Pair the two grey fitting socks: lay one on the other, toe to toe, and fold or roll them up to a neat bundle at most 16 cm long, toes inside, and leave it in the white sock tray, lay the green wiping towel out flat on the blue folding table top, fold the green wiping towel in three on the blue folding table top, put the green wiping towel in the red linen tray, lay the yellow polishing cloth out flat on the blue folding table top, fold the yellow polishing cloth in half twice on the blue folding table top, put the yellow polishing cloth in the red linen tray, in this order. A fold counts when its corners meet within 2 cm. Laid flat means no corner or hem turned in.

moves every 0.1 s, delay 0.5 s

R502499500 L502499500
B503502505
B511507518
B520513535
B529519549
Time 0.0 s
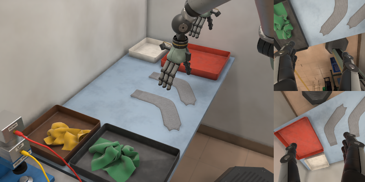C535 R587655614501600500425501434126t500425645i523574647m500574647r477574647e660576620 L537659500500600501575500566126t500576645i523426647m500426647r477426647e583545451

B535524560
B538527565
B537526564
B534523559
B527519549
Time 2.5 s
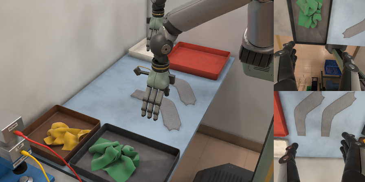C535 R524662586501600501467501405116t500432645i523566647m500566647r477566647e591575613 L515660456500600501548500588126t500576645i523426647m500426647r477426647e575545425

R504523519500483500500t500507499i500490500m500490500r500490500
R504523520500483500500t500508499i500489500m500489500r500489500
R504524520499483501500t500509500i500488500m500488500r500488500e500508506
R504524520499483501500t500510500i500488500m500488500r500488500
R505524519500483500500t500510500i500488500m500488500r500488500
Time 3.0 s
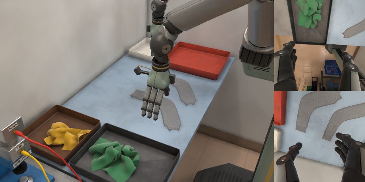C535 R525675596501600501499501400090t500442645i523550646m500550646r477550646e592581619 L515660456500600500548500588126t500576645i523426647m500426647r477426647e575545425

R504524518500483500500t500510500i500488500m500488500r500488500e499517508
R502523518500483501500t500510500i500494500m500494500r500494500e499520510
R502523520500483501500t500510500i500495500m500495500r500495500e499520509
R503523520500483500500t500511500i500497500m500497500r500497500e500521508
R504523520500483500500t500512500i500497500m500497500r500497500
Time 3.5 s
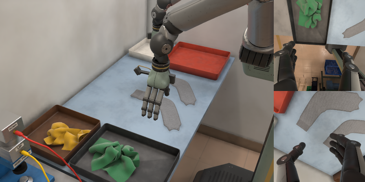C535 R526689607501600501532500405062t500454645i523534647m500534647r477534647e593585623 L515659456500600500548500587126t500576645i523426647m500426647r477426647e575545425

R504522519500483501500t500503500e501521508
R503522520501483501500t500513496i500492498m500492498r500491498e501522507
R503523521500483500500t500502500i500499500m500499500r500499500e500523505
R503524521500483500500t500502500
R503523519500483501500t500509498i500497499m500497499r500497499e500522503
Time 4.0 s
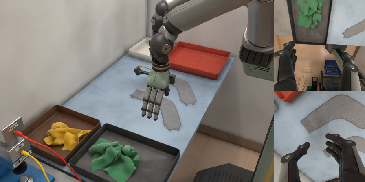C535 R527702617500600500561500420040t500467645i523525646m500525646r477525646e593596628 L515660456500600500548500588126t500576645i523426647m500426647r477426647e575545425

R502519514500486501500t500501501i500502501m500502501r500502501
R502514511500491500500e498515500
R502507505501495500500i500503501m500503501
Rr500502500
R501497501500500501500
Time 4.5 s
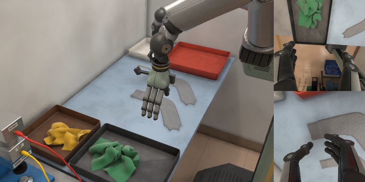C535 R527715628500600500583500444030t500474644i523522646m500522646r477522646e594607632 L515659456500600500548500587126t500576645i523426647m500426647r477426647e574545425

hold
hold
hold
L501500500501499500500
L501501499502497500500
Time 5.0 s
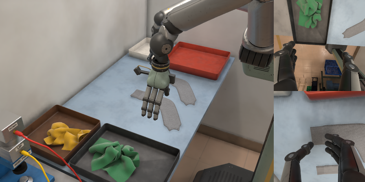C535 R528719631499600501588501452031t500475645i523524647m500524647r477524647e594611632 L515659456500600500548500588126t500576645i523426647m500426647r477426647e575545425

L502502499503496500500
L501504499503494500500e497509488
L501505499504493500500
L501507499505492500500e498514483
L501508500506491500500
